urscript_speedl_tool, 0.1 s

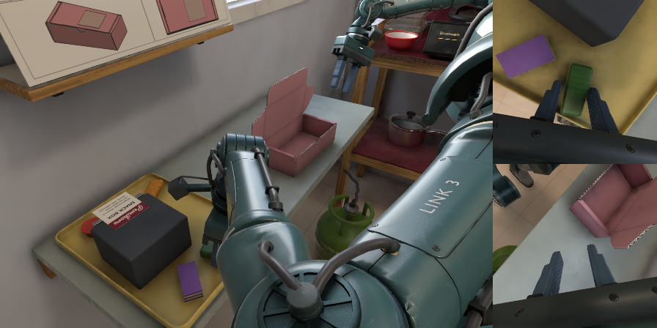R 259 355 881, -32 85 -42, -85 -46 -26, 36. L -51 454 383, -19 98 5, 27 0 96, 37. Base. Camera 475, -1 58 82, 100 2 0

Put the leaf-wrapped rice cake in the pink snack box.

speedl(in_tool([0.000, 0.000, 0.000, 0.00, 0.00, 0.00]), a=5) # right
rq_move(172) # right
speedl(in_tool([0.000, 0.000, 0.000, 0.00, 0.00, 0.00]), a=5) # left
rq_move(172) # left
set_base([0.000, 0.000, 0.00])
